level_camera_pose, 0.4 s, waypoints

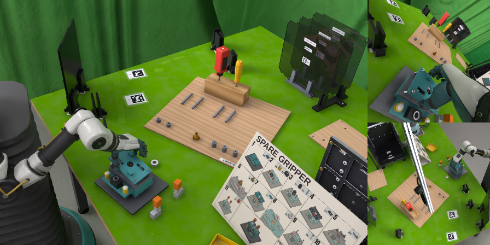R -158 970 919, 8 100 -1, 65 -4 76, 75, tips 15 4 126, 22 89 126, 4 98 125, -13 98 122, -26 91 109. Base. Camera 1088, 2 66 75, 100 -3 0
R460743480508600499565496576075t500500500i500500500m500500500r500500500l500500500 B500500500

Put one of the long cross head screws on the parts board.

R461742480502600504565496576060t500516500i499487500l499503498
